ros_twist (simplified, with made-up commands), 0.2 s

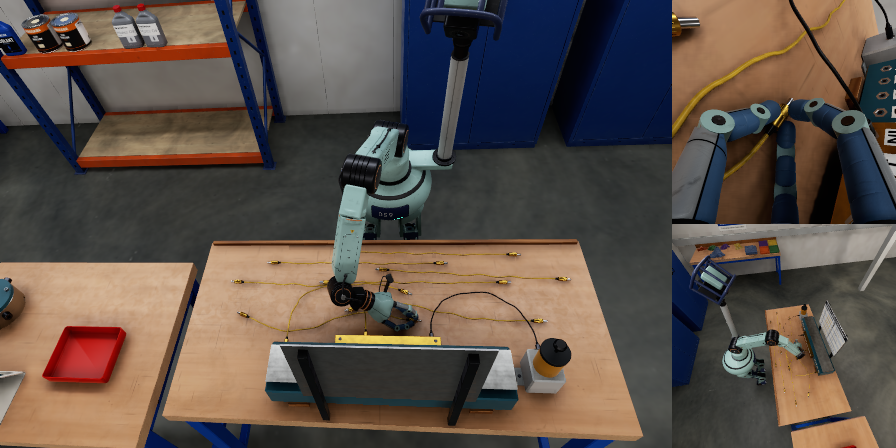R 552 56 17, 8 84 -54, 89 19 42, 10, tips 0 -12 147, 11 7 147, -11 9 147. Base. Camera 1204 -18 1310, -62 -11 -78, -6 99 -10

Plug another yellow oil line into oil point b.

twist: {linear: {x: -0.002, y: 0.001, z: 0.019}, angular: {x: 0.00, y: 0.00, z: 0.00}}
gripper: {position: 0.008}
thumb: {thumb_x: 0.000, thumb_y: 0.000, thumb_z: 0.000}
index: {index_x: 0.000, index_y: 0.000, index_z: 0.000}
middle: {middle_x: -0.005, middle_y: -0.006, middle_z: 0.003}
cmd_vel: {linear: {x: 0.000, y: 0.000}, angular: {z: 0.00}}
